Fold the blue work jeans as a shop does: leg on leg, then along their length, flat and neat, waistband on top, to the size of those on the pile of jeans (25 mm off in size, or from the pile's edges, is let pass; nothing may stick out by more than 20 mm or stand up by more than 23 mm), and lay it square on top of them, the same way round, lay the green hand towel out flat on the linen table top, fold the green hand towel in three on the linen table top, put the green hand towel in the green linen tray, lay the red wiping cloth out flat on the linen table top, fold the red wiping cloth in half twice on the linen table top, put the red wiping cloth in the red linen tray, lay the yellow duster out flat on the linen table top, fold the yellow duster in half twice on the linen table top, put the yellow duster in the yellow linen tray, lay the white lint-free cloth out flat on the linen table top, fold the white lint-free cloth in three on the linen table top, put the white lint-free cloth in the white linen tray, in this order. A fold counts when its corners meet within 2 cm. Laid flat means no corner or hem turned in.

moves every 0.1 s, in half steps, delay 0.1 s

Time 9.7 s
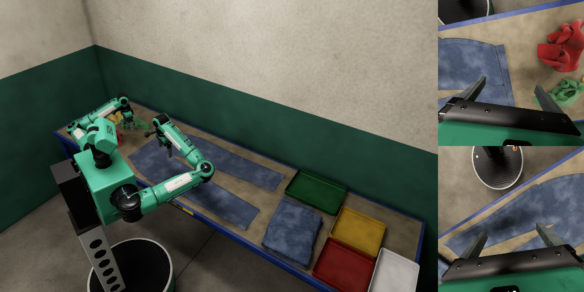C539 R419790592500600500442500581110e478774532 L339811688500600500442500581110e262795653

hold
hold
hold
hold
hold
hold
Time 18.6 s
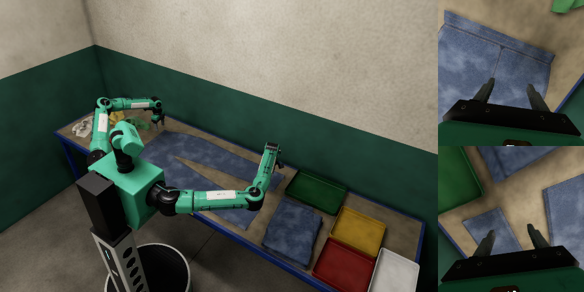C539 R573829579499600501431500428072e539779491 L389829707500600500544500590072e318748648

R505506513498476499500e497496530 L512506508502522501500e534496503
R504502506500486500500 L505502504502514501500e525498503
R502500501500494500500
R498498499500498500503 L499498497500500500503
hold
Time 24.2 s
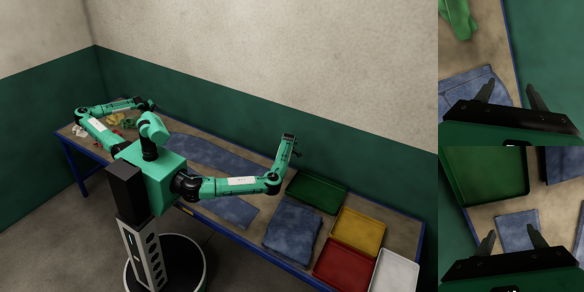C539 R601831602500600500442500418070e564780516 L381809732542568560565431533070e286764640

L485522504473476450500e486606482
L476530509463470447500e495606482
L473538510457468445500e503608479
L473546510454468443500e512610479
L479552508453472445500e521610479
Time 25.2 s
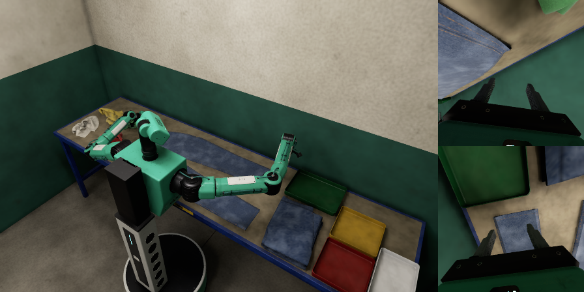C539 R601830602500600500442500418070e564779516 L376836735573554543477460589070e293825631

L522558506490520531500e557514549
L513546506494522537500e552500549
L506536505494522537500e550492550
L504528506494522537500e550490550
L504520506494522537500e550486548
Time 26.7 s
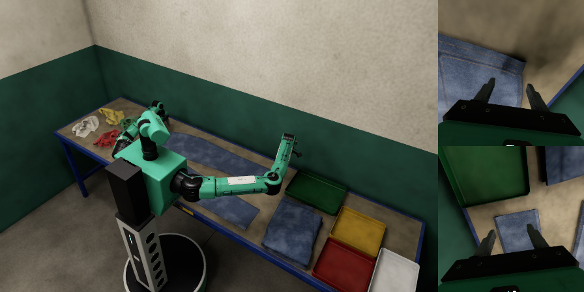C539 R601830602500600500442500418070e564779516 L395854739518598499545492589070e336821662

L556478493500510513500
L550478493501510512500
L545480493501508512500
L539480492502506510500
L534482494503506508500
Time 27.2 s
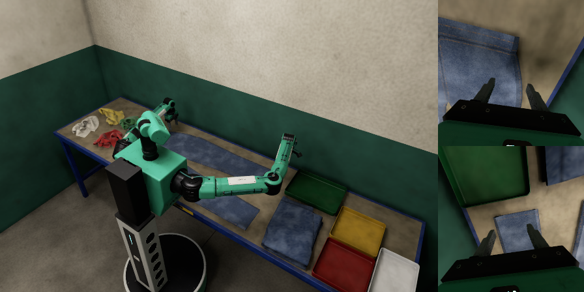C539 R601831602500600500442500418070e564779516 L410849737506600498554498584070e351817667

L524484496504504506500
L518488495502502505500
L508492497501502503500
L504496497
hold
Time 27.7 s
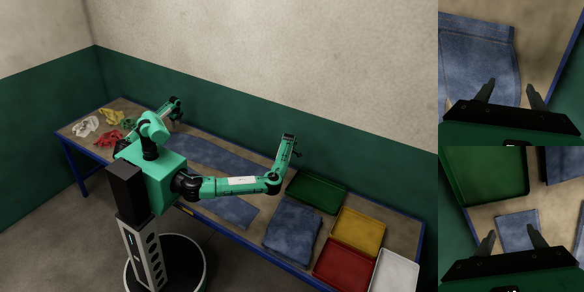C539 R601831602500600500442500418070e564779516 L416845737500600500557500582070e357815669

hold
R497502501500500500491 L498500499500500500491
R498530519 L498512499
R499560539500500500486 L499524497500500500486
R499574548500498500500 L498532499
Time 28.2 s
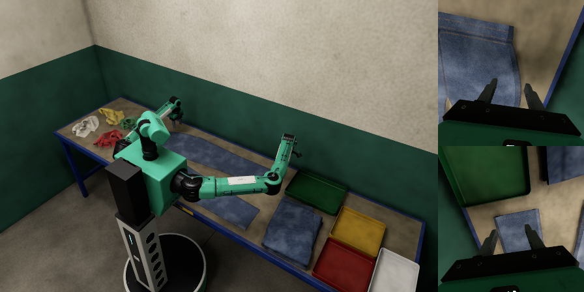C539 R601833604500600500442500418061e564780518 L416846736500600500557500582061e357815669

R499572548500498500491 L500530500501500498491
R500572547 L499528497
R499568544 L499524497
R499540526 L499514497
L499504497
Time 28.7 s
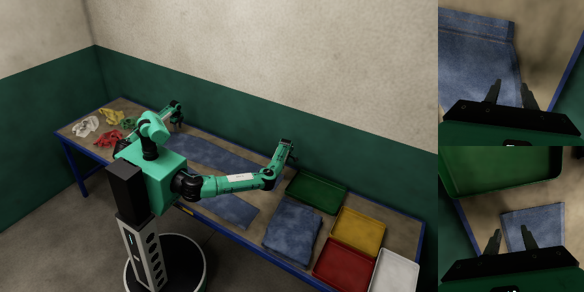C539 R602853617499600500443499418044e560789534 L417854737500600500557500582044e356818667

hold
hold
hold
hold
hold
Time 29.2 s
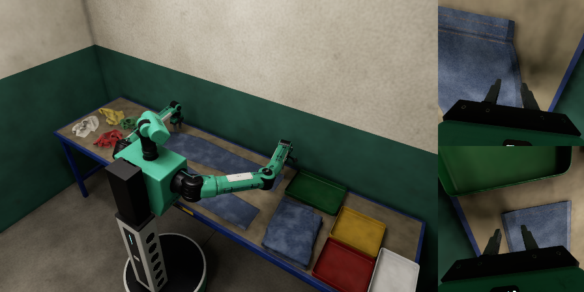C539 R602855618500600500443500418044e559790535 L417855736500600500557499582044e356819667

L501498498
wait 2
L498498499
hold
R497518496 L498518499
R493552490e495520506 L500552500
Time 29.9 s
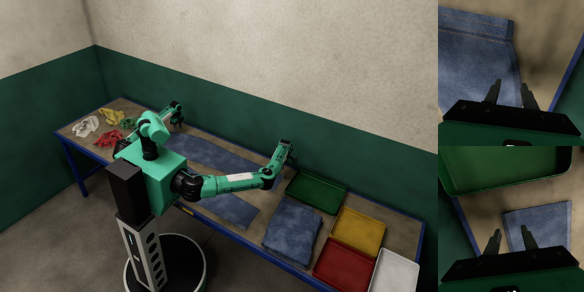C539 R602855618500600500443500418044e559790535 L417855737500600500557500582044e357818667

R494558490 L501558498
R496530494 L501530498
L496504498500500500500
hold
hold
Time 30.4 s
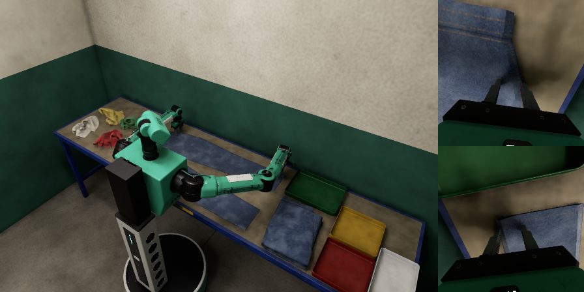C539 R601865617500600500443500418044e559794534 L417865737500600500557500582044e357821666

L501498498
hold
hold
R499496497 L499496497
hold
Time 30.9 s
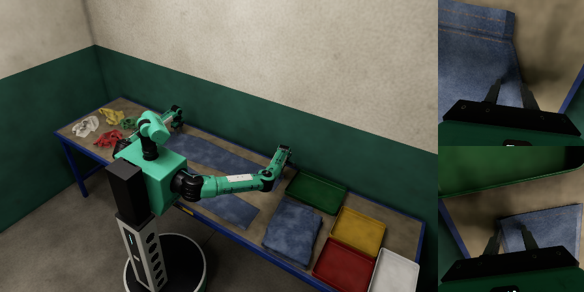C539 R601864617500600500443500418044e559794534 L417865737500600500557500582044e358821666

L501498498
hold
hold
R498500499 L499500497
R498504499 L499504497
R499506497 L499506497
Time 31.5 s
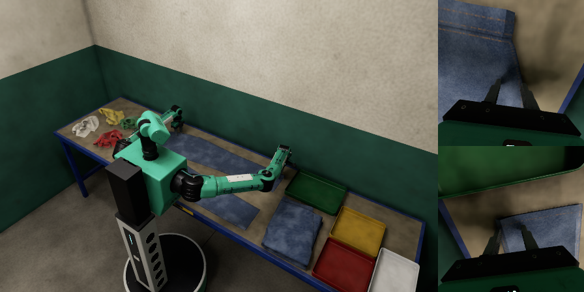C539 R601864617500600500443500418044e559794534 L417865737500600500557500582044e358821666

R497504496 L498506499
R496504498 L498504499
R498504499 L499504497
R498504499 L499504497
R498504499 L499504497
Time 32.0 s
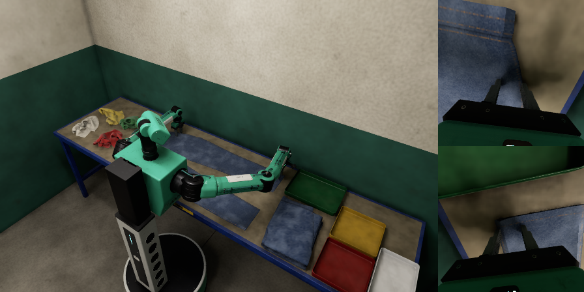C539 R601866617500600500443500418044e559794535 L417867737500600500557500582044e358822665

R499506497 L499506497
R499506497
hold
R498506499
hold
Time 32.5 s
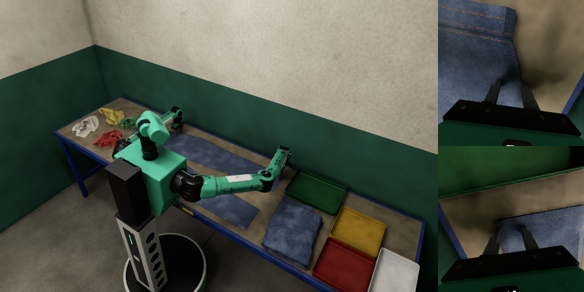C539 R601867617500600500443500418044e558795535 L417867737500600500557500582044e358822665

hold
L498506499
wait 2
R497506496501500498495 L499506497500500500495
L497506496
R497506496500500500494 L497506496501500498494
R496506494 L495506496
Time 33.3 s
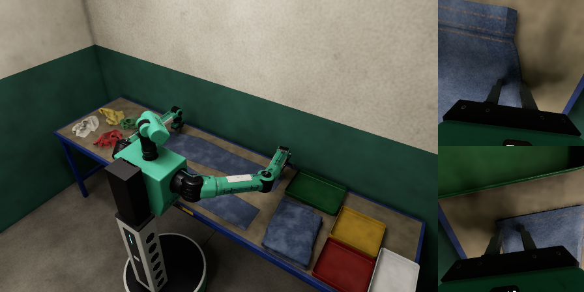C539 R601867616500600500443500418039e559795535 L417867737500600500557500582039e358822665

R496506494500500500496 L495506496500500500495
R496504494 L496504494
R496506494500500500495 L497504496502500501495
R496506494 L495506496
R496506494500500500495 L495506496501500498495
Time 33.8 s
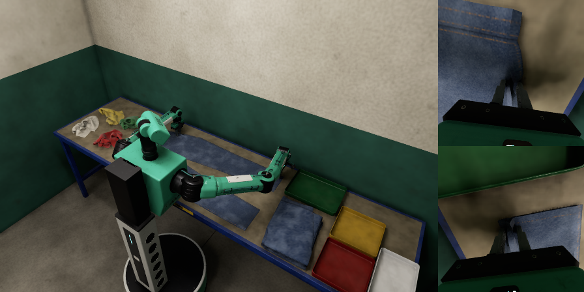C539 R600867616500600500443500418025e559795534 L417867736500600500557500582024e357823665

R496506494 L495504496
R496506494500500500495 L495504496500500500495
R496506494 L495506496
R497506492500500500495 L495506496500498500495
R497506492
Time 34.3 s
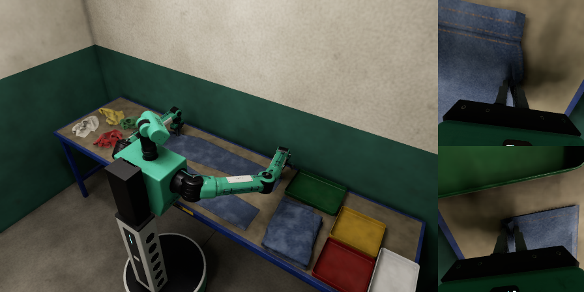C539 R600867615500600500443500418015e559795532 L416867735500600500557500582015e356823664

R496506494500500500497 L495506496500500500496
R496506494 L494506495
R496506494 L494506495
R497506492 L494506495
hold
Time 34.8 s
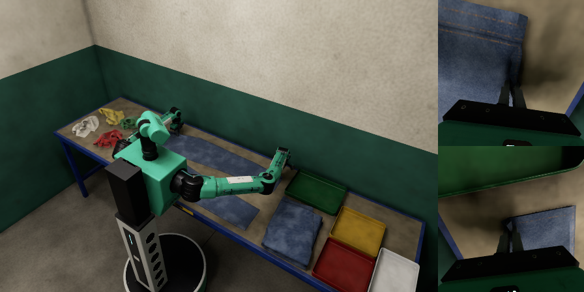C539 R599867614500600500443500418006e560795531 L416867734501600500557499582007e354824664

hold
L496504498
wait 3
R496492494498500499500 L495492496
R495478491 L494478495
R493462490 L492462494499498502500
R493450488 L492450489
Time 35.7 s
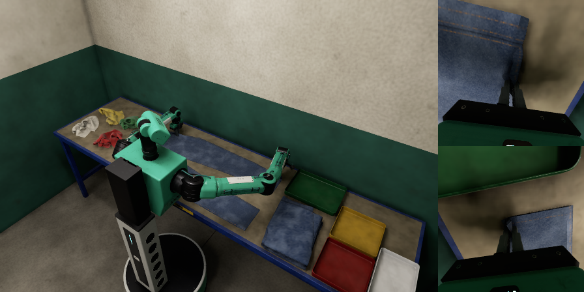C539 R599865613500600500443500418006e560794529 L415865733500600500557500582007e353824664

R490446484 L489446486501500503500
R487450481498500499500 L486448482
R487452481 L483450479
R488454479 L482452478e479482508
R485454475500500500500 L482450478e471472511
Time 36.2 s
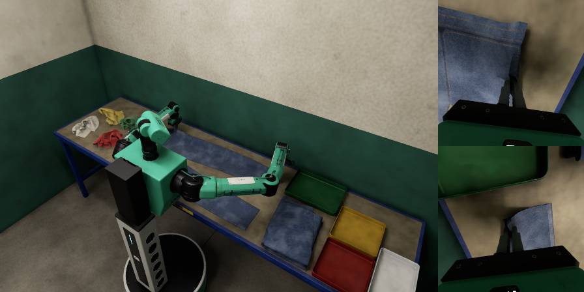C539 R596853610500600499443500418006e563789523 L413852729499600500557500582007e349821665

R483458474e505480476 L481450475e467466509
R481458474 L478454472e463466507
R481460471 L475458468e460466505
R480464468 L476460467e459466503
R478466467 L474462466e460464501
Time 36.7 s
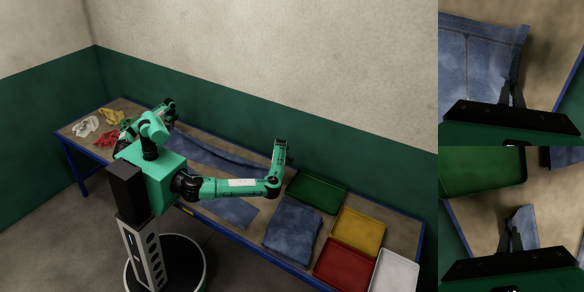C539 R591842603501600499443500418006e564785514 L408840722499600500557500582007e339813667

R475470464 L472464465e459466498
R476472462 L472466465e459464498
R476470462 L473466463e460462497
R477470465 L473466463e462464496
R482474472 L479472470e470470497
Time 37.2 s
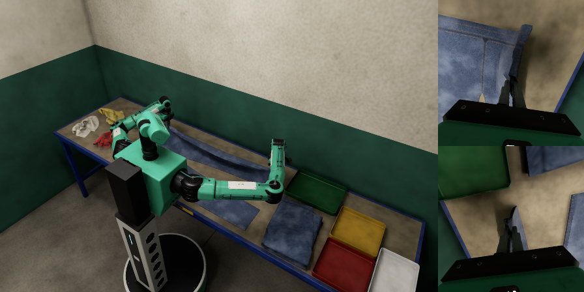C539 R585834594501600499443500418006e565781503 L402831713499600500557500582007e326803666

R488482479 L483480479e481478498
R494490489 L490488489
hold
L498498499
hold
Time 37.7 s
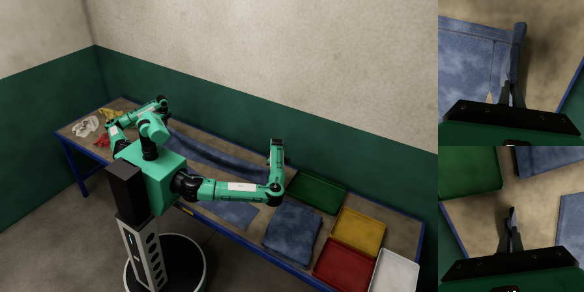C539 R582830590500600499443500418006e565780499 L398827708499600500557500582007e320798665

hold
E510504
E535512
E567523
E592531
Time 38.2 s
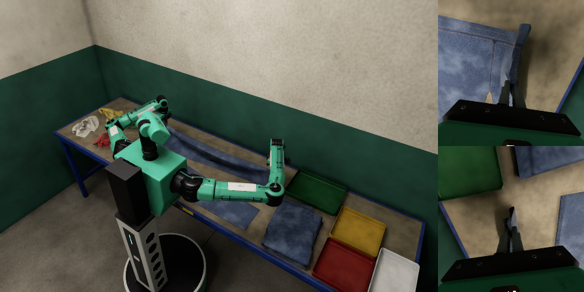C539 R582830590500600499443499418006e565780499 L398827708499600500557501582007e321798665

E599533
E584528
E554518
hold
hold
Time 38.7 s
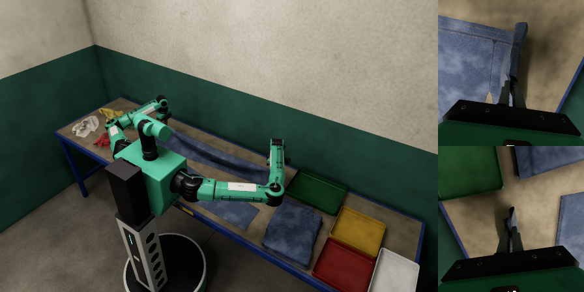C539 R582830590500600499443499418006e565780499 L398827708499600500557501582007e321798665

hold
hold
hold
hold
hold
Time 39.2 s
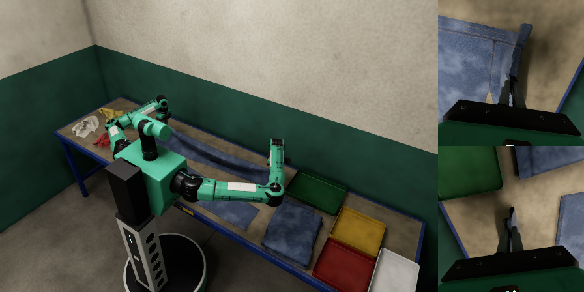C539 R582830590500600499443499418006e565780499 L398827708499600500557501582007e321798665

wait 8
B499500500
B490500500
B474500500
B459500500
B451500500
B449500500
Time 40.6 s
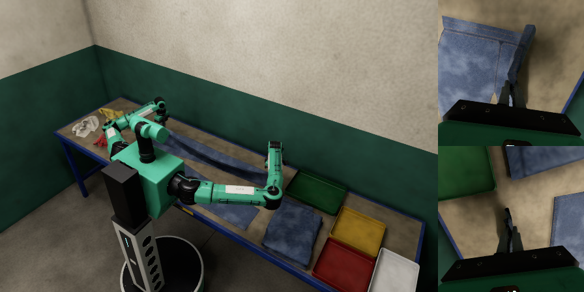C539 R577831583500600499443499418006e559780490 L393828701499600500557501582007e314798656

B454500500
B466500501
B483500501
hold
hold
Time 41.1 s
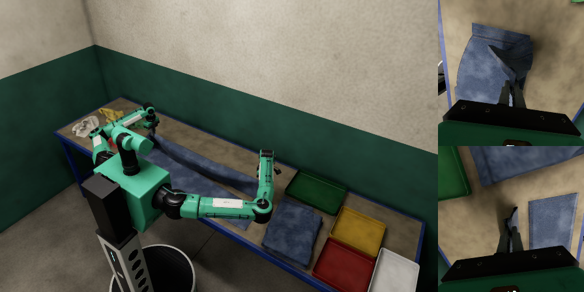C539 R564830565500600500443500418006e547780474 L380827683499600500556500583007e303798640

hold
hold
hold
hold
hold
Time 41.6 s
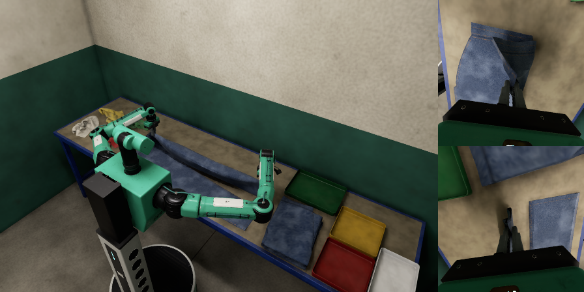C539 R565830565500600499443500418006e547780474 L381827683499600500556500583007e303798640

hold
hold
R498496497 L498496497
hold
hold
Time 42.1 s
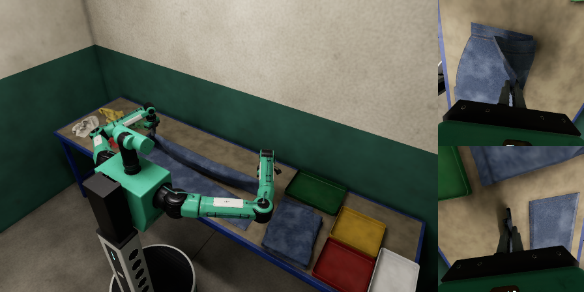C539 R565830566500600499443499418006e547780474 L381827684499600500556501583007e303798640

hold
hold
hold
hold
hold
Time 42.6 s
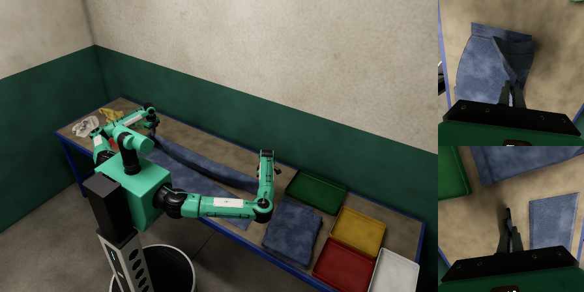C539 R565830566500600499443499418006e547780474 L381827684499600500556501583007e303798640

hold
hold
hold
hold
hold
